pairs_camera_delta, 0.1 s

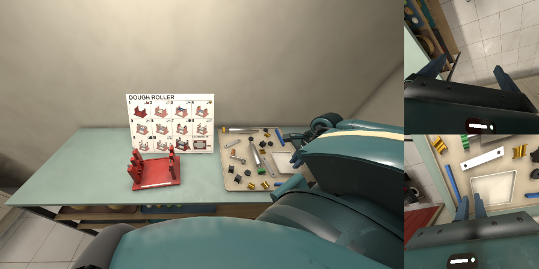R 384 120 558, 0 73 68, -3 -68 73, 14. L -486 288 148, 0 73 69, -48 60 -64, 110. Base. Head -31 43. Camera 564, 0 -73 -69

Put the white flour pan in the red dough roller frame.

R: position x=+9 y=+15 z=+13 rotation rx=+0.5 ry=+2.2 rz=+2.1 | L: position x=+0 y=+0 z=+0 | base forward=+0 left=+0 turn_left=+0.0
